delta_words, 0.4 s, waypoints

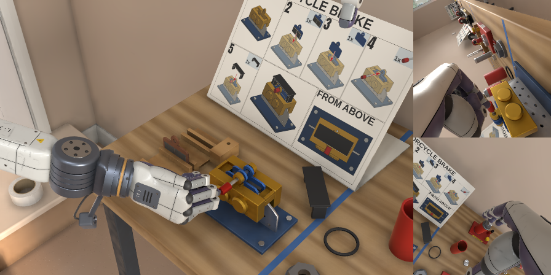R 176 234 501, 0 100 0, 68 0 74, 96, tips 15 -12 123, 21 106 124, 4 106 125, -13 107 122, -28 104 102. L -1 588 553, 78 30 54, -56 -3 83, 0, tips 21 -44 80, 18 -46 124, 6 -44 74, -10 -40 67, -22 -39 60. Camera 1554, -1 65 76, 100 2 0

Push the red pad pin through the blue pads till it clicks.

R right 1 down 1 away 1 L right 5 down 1 away 6 tipaway 0t500500500i499498501m499500501r500501500l500500501
